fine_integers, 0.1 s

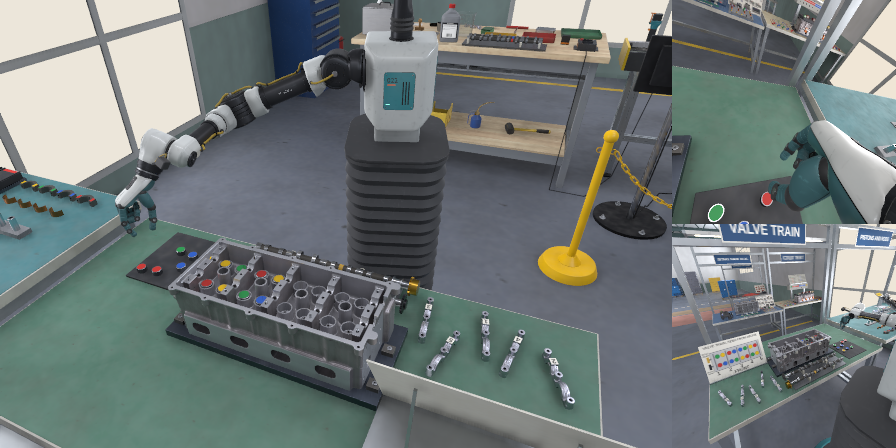R 456 -657 176, 17 15 -97, 65 -76 0, 19, tips 15 23 125, 15 70 126, 6 43 74, -10 40 66, -21 39 60. Base. Camera 1368 -18 853, -82 -11 -57, -12 99 -3
45642,-65702,17564,-28507,-10608,-3269,1907,1478,2284,12455,1520,7038,12564,601,4343,7370,-1011,4023,6615,-2123,3924,5978,0,0,0

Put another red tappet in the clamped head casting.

43416,-69436,14234,-28208,-10140,-4494,1970,1488,2286,12450,1516,6971,12554,598,4360,7375,-1020,4044,6553,-2071,3886,5941,5,7,2
